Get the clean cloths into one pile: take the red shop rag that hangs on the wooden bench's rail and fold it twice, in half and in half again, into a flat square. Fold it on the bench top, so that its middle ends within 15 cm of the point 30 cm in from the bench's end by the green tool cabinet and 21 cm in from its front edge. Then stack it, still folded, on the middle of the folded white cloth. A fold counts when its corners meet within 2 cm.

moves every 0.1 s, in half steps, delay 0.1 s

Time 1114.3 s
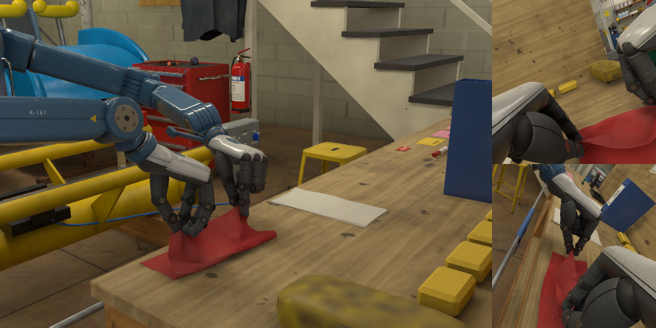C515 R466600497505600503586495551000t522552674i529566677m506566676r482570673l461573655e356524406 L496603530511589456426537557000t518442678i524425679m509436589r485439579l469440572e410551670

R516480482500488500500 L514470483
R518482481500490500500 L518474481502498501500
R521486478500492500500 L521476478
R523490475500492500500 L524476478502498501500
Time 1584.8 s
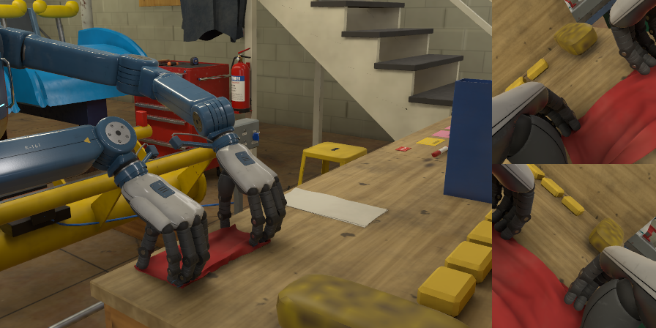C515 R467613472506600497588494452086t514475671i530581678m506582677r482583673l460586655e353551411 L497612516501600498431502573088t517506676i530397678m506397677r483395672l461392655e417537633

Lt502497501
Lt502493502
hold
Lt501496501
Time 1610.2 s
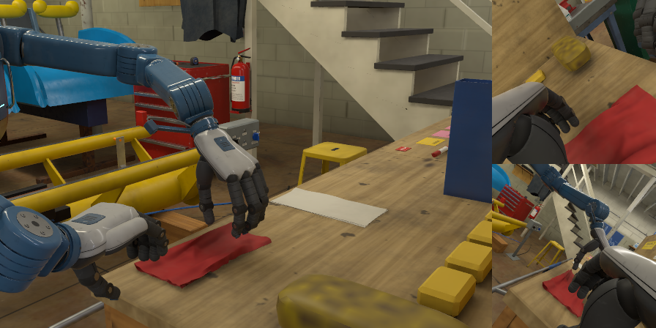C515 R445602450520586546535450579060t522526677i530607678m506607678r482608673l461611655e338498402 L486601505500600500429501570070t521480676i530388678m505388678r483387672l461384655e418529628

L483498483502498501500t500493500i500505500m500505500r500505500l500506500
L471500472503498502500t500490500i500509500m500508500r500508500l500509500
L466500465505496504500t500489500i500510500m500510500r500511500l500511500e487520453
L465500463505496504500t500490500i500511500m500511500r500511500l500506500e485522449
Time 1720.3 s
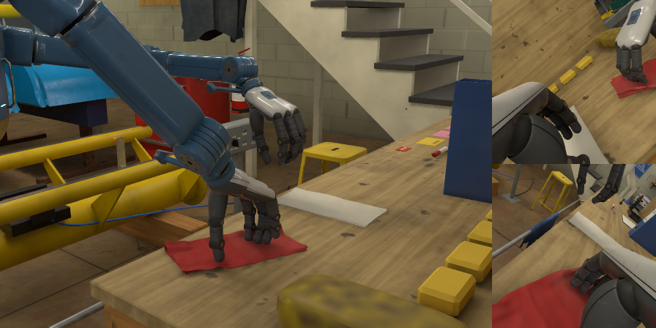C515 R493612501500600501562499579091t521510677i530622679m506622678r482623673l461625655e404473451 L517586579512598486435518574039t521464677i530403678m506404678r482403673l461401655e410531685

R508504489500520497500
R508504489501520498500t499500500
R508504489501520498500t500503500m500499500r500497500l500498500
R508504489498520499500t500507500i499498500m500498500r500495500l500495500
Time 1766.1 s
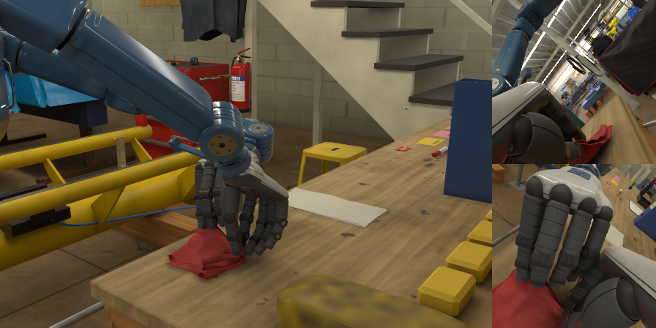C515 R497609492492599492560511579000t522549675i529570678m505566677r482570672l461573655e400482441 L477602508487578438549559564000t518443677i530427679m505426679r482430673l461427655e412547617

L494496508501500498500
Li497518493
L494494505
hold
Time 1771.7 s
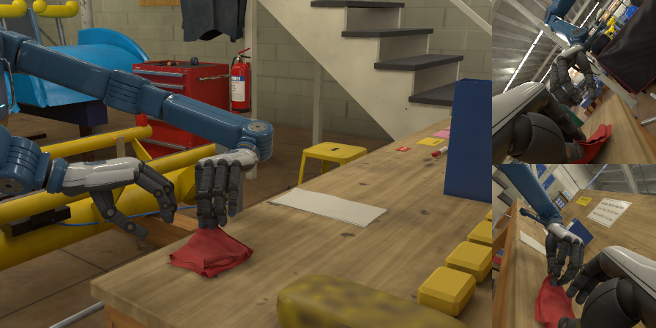C515 R451594488553584511577447536036t526540677i530598678m506596678r483595673l461598655e346481408 L477602509487578439550558564000t518444677i531428679m506427679r482430673l461427655e412548617

R496498502t550578446i507586461m500597478r494582486l486553486
Rt504580437i504550470m501576469r494587463l486560474
Rt489550458i502521482m502539475l492542476
Rt486524480i500508492m501515487r500515489l497519485
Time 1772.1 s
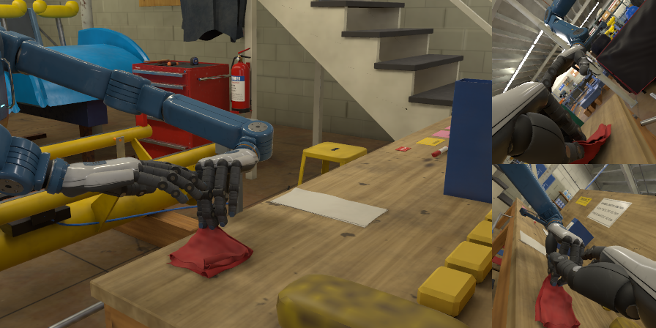C515 R451594488553584511577447536052t598622625i537694647m505697664r476681660l448649643e346481407 L478602509487578439550558564000t518444677i531428679m506427679r482430673l461427655e412548617

Rt494501501i495492508m500498501r500498502l499509491
Rt495481514i487448534m499446525r501467522l499495504
Rt485459520i487398540m500377507r505398517l506449521
Rt469442512i494383520m502368456r509366468l519397500
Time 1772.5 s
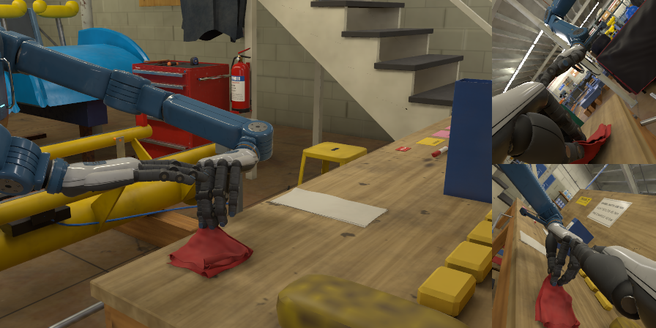C515 R451595488553584511577447536028t581641612i531684656m506696663r476692652l444669626e346481407 L478602509487578439550558564000t518444677i531428679m506427679r482430673l461427655e412548617

Rt456440495i499423502m503414429r509398429l523399454
Rt466459489i500470496r505461434l509441444
Rt480478494i499497499m501496482r501496471l506486464
Rt490493496i501496499r500500492l504500491
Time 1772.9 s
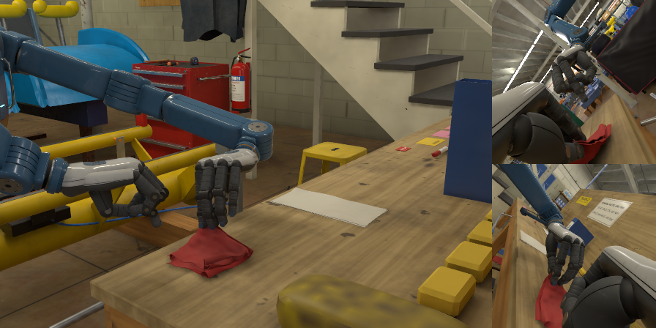C515 R451595487552585511577448536000t541571619i523574679m508563610r486556602l465554598e346481408 L478602509487578439550558564000t518444677i531428679m506427679r482430673l461427655e412548617

Rt497510505i501496499m500500498r500500497l501501493
Rt498509505
Rt499509505m500500499
Rt500500510
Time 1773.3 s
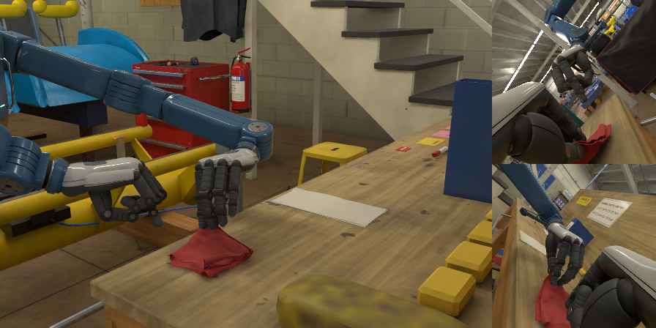C515 R451595488553584511577448536000t531570619i523578680m508562606r486557594l468555586e346481408 L478602509487578439550558564000t518444677i531428679m506427679r482430673l461427655e412548617

Rt500489514
Rt500488514
Rt499489513
Rt499493511
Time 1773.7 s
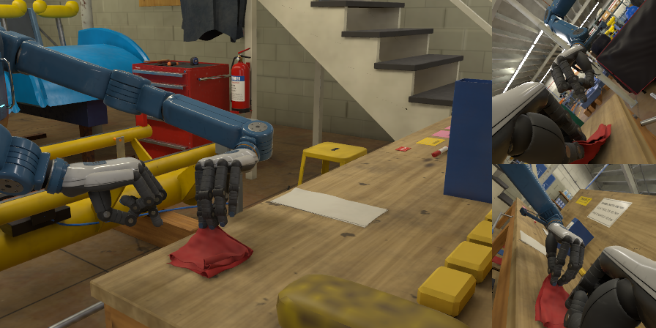C515 R451595488553584511577447536000t530562632i524573679m508562606r486557594l468555585e346481407 L478602509487578439550558564000t518444677i531428679m506427679r482430673l461427655e412548617

Rt499494510
Rt499493510
Rt498492509
Rt498491509
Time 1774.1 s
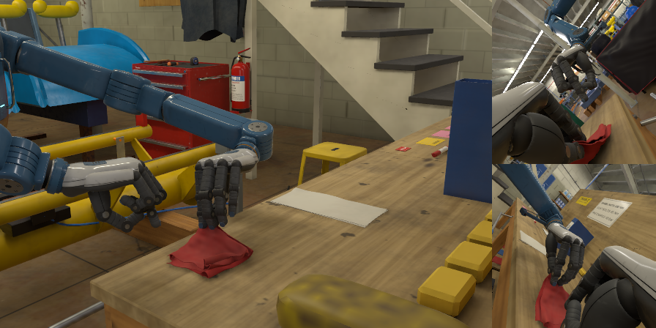C515 R451595488553584511577447536000t529553646i524571678m508562606r486557594l468555585e346481407 L478602509487578439550558564000t518444677i531428679m506427679r482430673l461427655e412548617

Rt498491509
R499498502t500491508
R499502504t501491508
R501506506t501491507e506522495
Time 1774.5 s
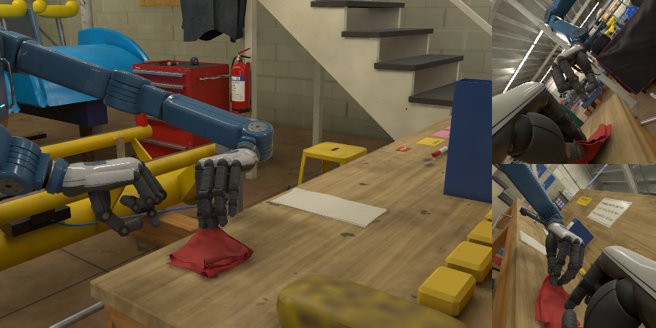C515 R451595488553584511577447536004t527541657i524571678m508562606r486557594l468555585e346481407 L478602509487578439550558564000t518444677i531428679m506427679r482430673l461427655e412548617

R504514508t500490507e507536493
R506522512t498491506e508546489
R507528515t496492506e507560487
R508528516t496492505e501568486
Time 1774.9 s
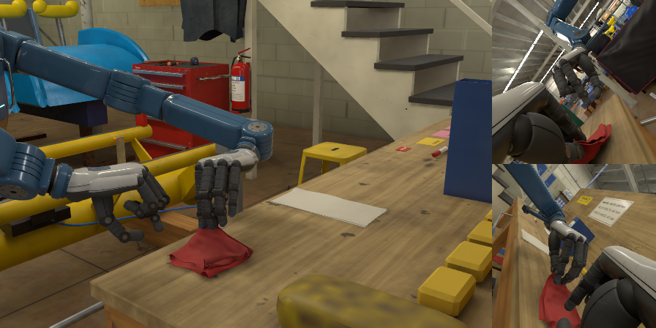C515 R452598489552585511577448536016t527530667i524571678m508562606r486557594l468555585e348487406 L478602509487578439550558564000t518444677i531428679m506427679r482430673l461427655e412548617

R507528515t497492505e499568487
R507526515t498492504e494574488
R506524512t499492504e508550496
R505524511t499492503e526522504
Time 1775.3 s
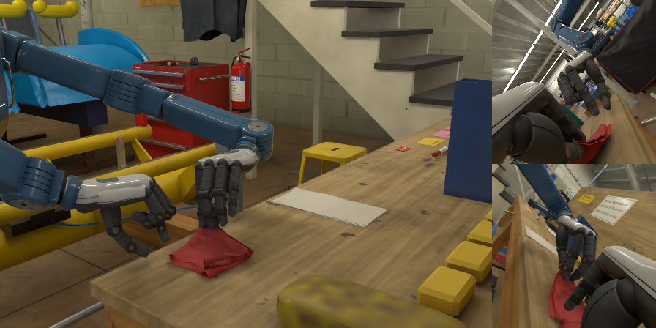C515 R455605493552585510577448536026t523520673i524571678m508562606r486557594l468555585e349500404 L478602509487578439550558564000t518444677i531428679m506427679r482430673l461427655e412547617

R505518511t499494503
R504520505t503496503
R504522501t508496502 L497500500
R506520499t512493502
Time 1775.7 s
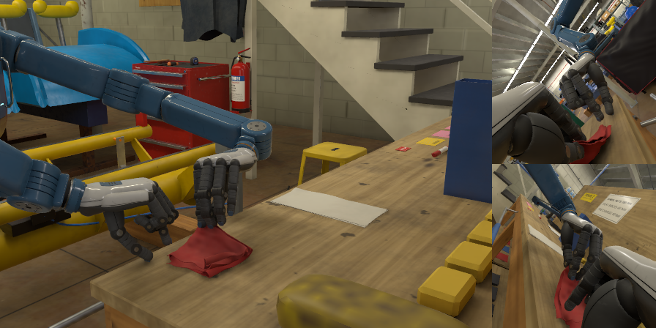C515 R455608494551586510578449537022t518523675i524571678m508562606r486557594l468555585e353500405 L477602509487578439550558564000t518444677i531428679m506427679r482430673l461427655e412547616

R506518502t512489501 L499498502
Rt512484500 L499498504
R500518500t512482500 L498496503
Rt512484500
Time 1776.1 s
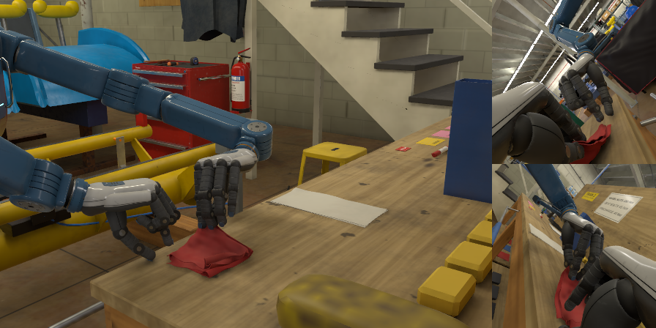C515 R456608495550586509578450537020t520525675i524571678m508562606r486557594l468555585e354499406 L477602509487578439550558564000t518444677i531428679m506427679r482430673l461427655e412547615

Rt509485501
R498516503t504484501
R496510505t501482502
R496502502t501482502 L498498503
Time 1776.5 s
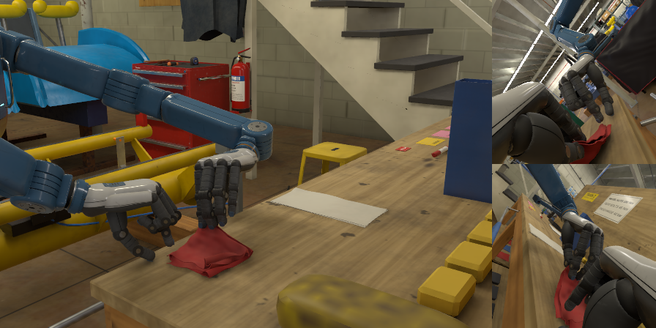C515 R456608494551586510578450538022t521524674i524571678m508562606r486557594l468555585e354500406 L477602509487578439550558564000t518444677i531428679m506427679r482430673l461427655e412547616

R494496501t500481502
R494492501t500480501
R492494501t500480501 L490494503
R491498499t500480500 L490494503
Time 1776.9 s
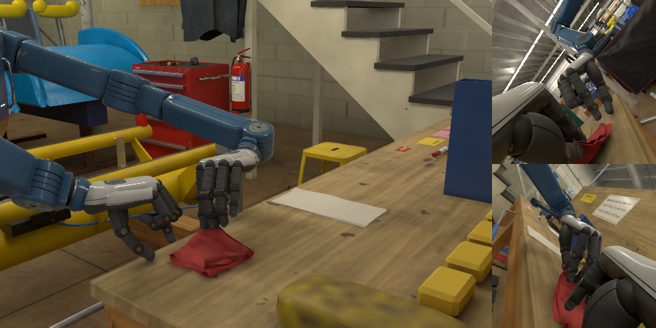C515 R457606495552585510577449537030t520516676i524571678m508562606r486557594l468555585e352500405 L478602509487578439550558564000t518444677i531428679m506427679r482430673l461427655e412547615

Rt500480499
Rt501482499 L495496504
Rt501485499
Rt502490499 L495498504
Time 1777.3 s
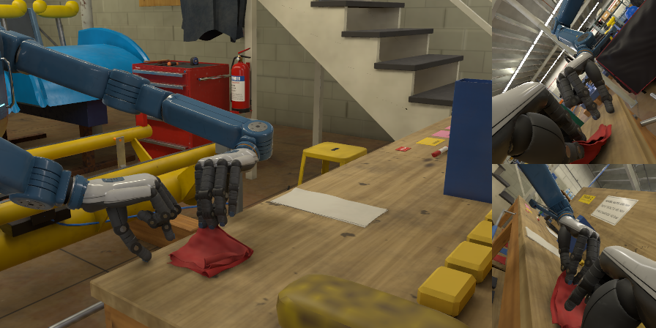C515 R457605495552585510577448536036t519509677i524571678m508562606r486557594l468555585e351501405 L478602509487578439550558564000t518444677i531428679m506427679r482430673l461427655e412547616

Rt509516500
R494506498t505519501
Rt502521501
Rt494513500 L495496504
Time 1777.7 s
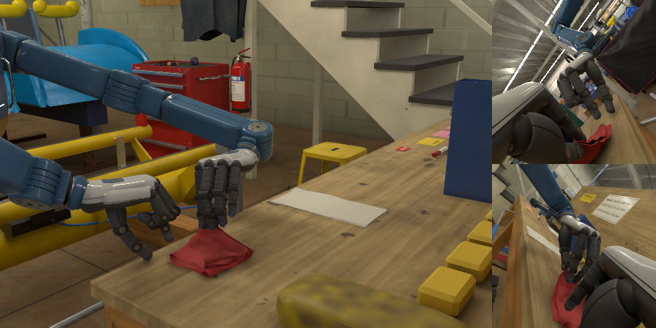C515 R456606495552585510578448536025t525520678i524571678m508562606r486557594l468555585e351501405 L477602509487578439550558564000t518444677i531428679m506427679r482430673l461427655e412547616

R496494502t494506499
Rt496503499 L492494504
Rt498501500
hold
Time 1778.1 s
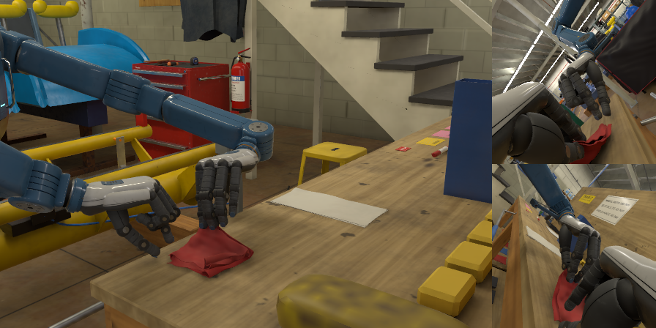C515 R456606495552585511577448536012t519533677i524571678m508562606r486557594l468555585e350502404 L478602509487578439550558564000t518444677i531428679m506427679r482430673l461427655e412547616

Rt499500500
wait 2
R497496500
hold
R497500500
R497506500
R497508500
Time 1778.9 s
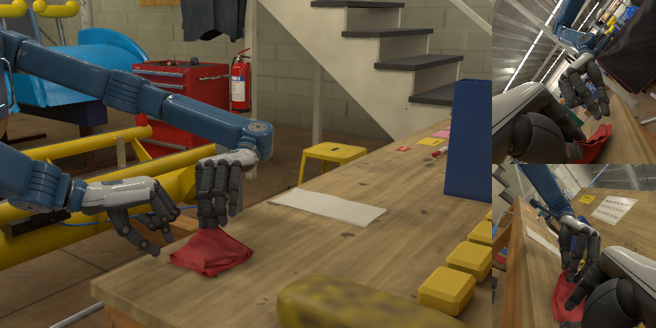C515 R456607495552584511577447536012t517533677i524571678m508562606r486557594l468555585e351502404 L478602509487578439550558564000t518444677i531428679m506427679r482430673l461427655e412547616

R497508500
R497504500
Rt501503500
Rt502507499
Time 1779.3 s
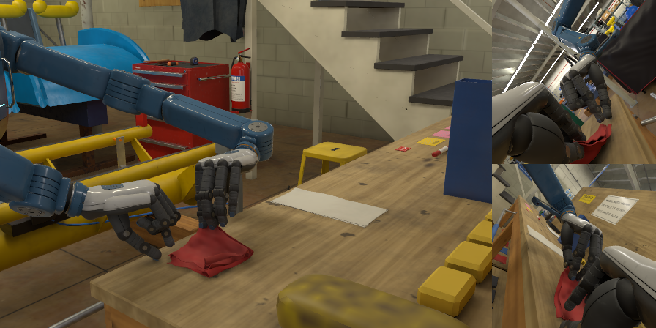C515 R456609495552584511577448536010t517535677i524571678m508562606r486557594l468555585e352503405 L478602509487578439550558564000t518444677i531428679m506427679r482430673l461427655e412547616

Rt503510499
Rt503510499
R496488502t500507499e502496501
R494476501e491494499
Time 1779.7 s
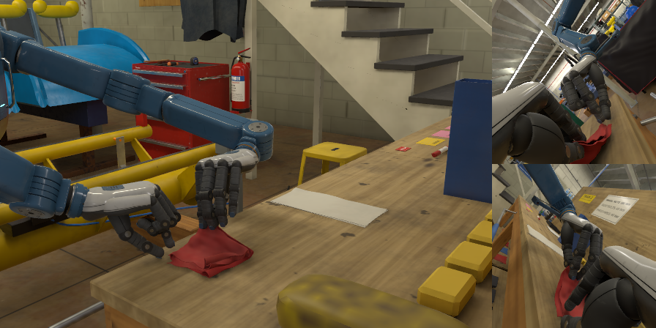C515 R456609494552584511577448536001t520544676i524571678m508562606r486557594l468555585e352503405 L478602509487578439550558564000t518444677i531428679m506427679r482430673l461427655e412547616

R496470499e485492497
R496470499e490486497
R496480499e497488500
hold
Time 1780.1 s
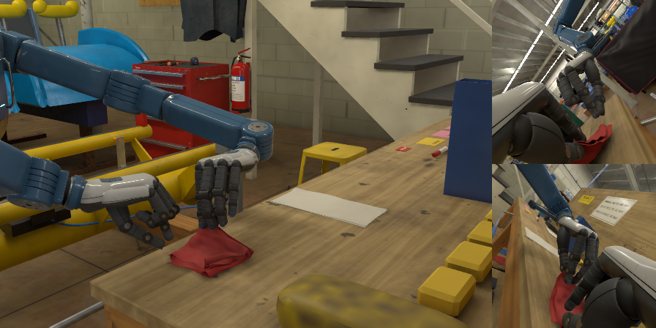C515 R456604494553584511577447536000t519548675i524571678m508562606r486557594l468555585e348501404 L478602509487578439550558564000t518444677i531428679m506427679r482430673l461427655e412547616

hold
hold
Rt502506496i500497499
R496496502t507519477
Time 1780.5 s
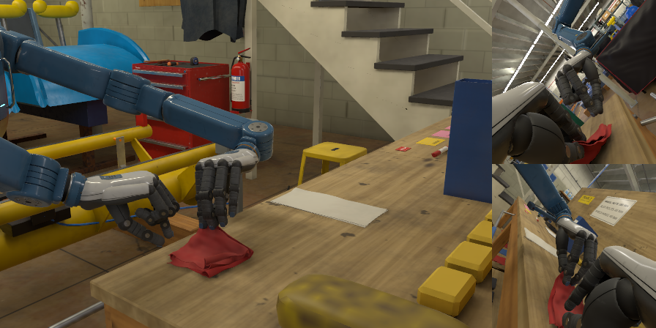C515 R456604494552584511577448536000t519548675i524571678m508562606r486557594l468555585e348500404 L478602509487578439550558564000t518444677i531428679m506427679r482430673l461427655e412547616

Rt510518453
Rt509511447
Rt506503462i501497499
Rt502499482i501497499
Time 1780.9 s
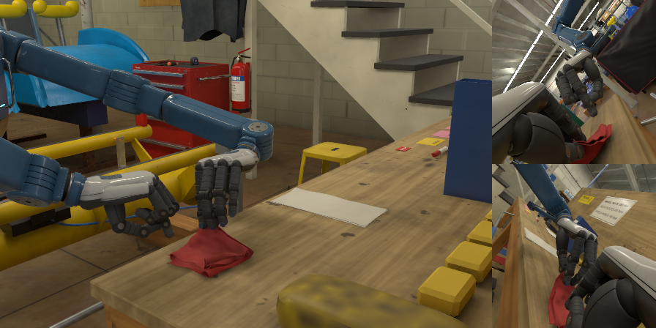C515 R456603494552584511577447536000t527564637i523573678m508562606r486557594l468555585e348500404 L478602509487578439550558564000t518444677i531428679m506427679r482430673l461427655e412547616

R497496500t501499494i500498499
Rt500499495i500499500
Ri500498500
hold
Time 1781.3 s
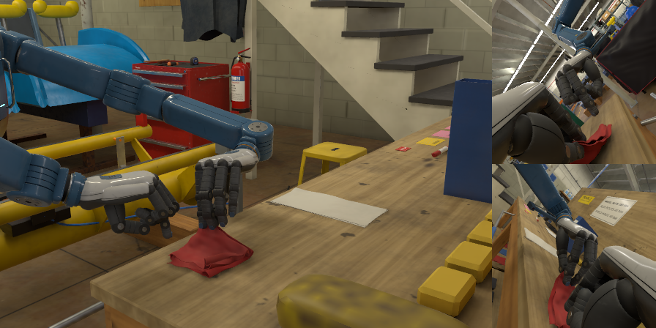C515 R456603494552584511577447536000t530563617i524569677m508562606r486557594l468555585e349500404 L478602509487578439550558564000t518444677i531428679m506427679r482430673l461427655e412547616

R497500500
R497506500
R499512502
R498516503
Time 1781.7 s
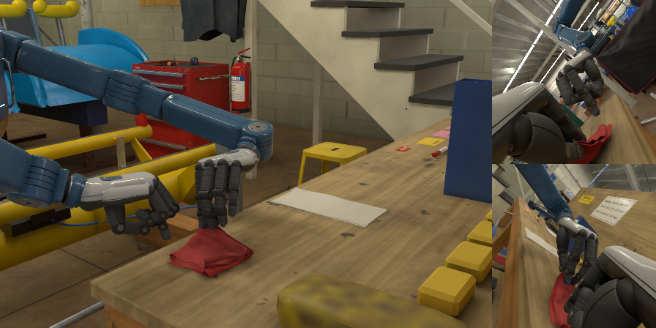C515 R456604494552584511577448536000t530563614i525567676m508562606r486557594l468555585e349501404 L478602509487578439550558564000t518444677i531428679m506427679r482430673l461427655e412547616

R498518503
R499516502
R499512502
R498510503
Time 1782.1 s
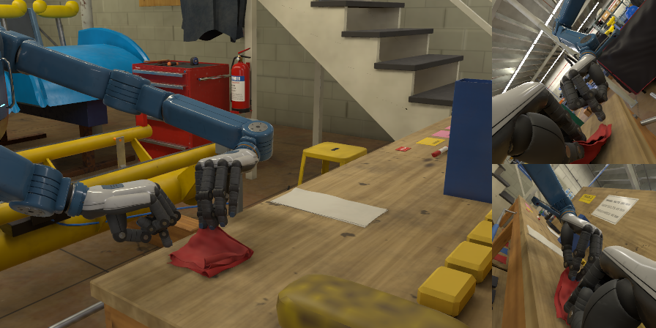C515 R456609495552585511577448536000t530563614i525567676m508562606r486557594l468555585e352504405 L478602509487578439550558564000t518444677i531428679m506427679r482430673l461427655e412547616

R498506503
hold
hold
hold
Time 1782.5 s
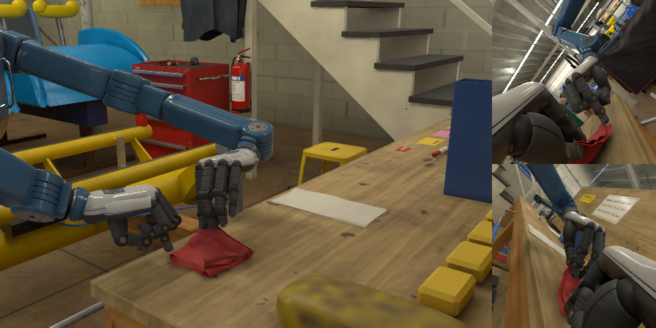C515 R456611495552584511577447536000t530563614i525567676m508562606r486557594l468555585e354504405 L478602509487578439550558564000t518444677i531428679m506427679r482430673l461427655e412547617

R500500503
R505504504
R505506504
R504508505
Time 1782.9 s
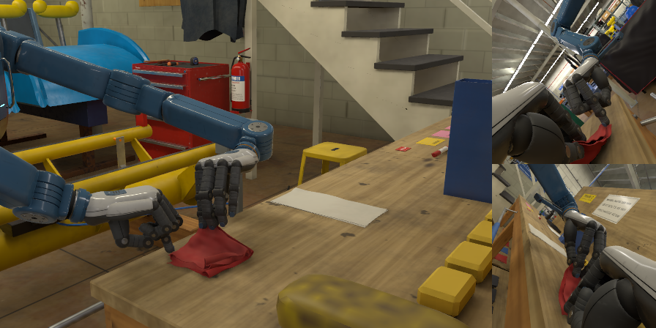C515 R457612495552584511577447536000t530563614i525567676m508562606r486557594l468555585e355504406 L478602509487578439550558564000t518444677i531428679m506427679r482430673l461427655e412547616

R500508503
R499506502
R497502500
Ri500502501
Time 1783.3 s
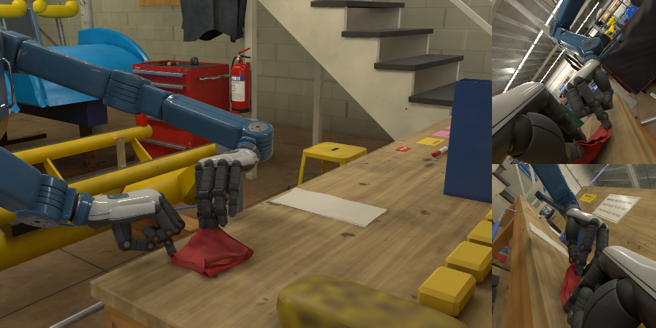C515 R458614496553584511577447536000t530563614i525567676m508562606r486557594l468555585e358504407 L478602509487578439550558564000t518444677i531428679m506427679r482430673l461427655e412547616

hold
hold
hold
R497496500i499501500
R497492500
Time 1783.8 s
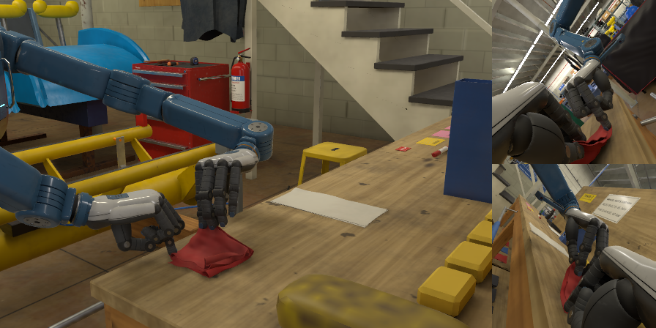C515 R458614496553584511577447536000t530563614i525568677m508562606r486557594l468555585e358504407 L478602509487578439550558564000t518444677i531428679m506427679r482430673l461427655e412547616

R498490499
R500490500i500499500
R500496500i500498500
R500502500i500499500
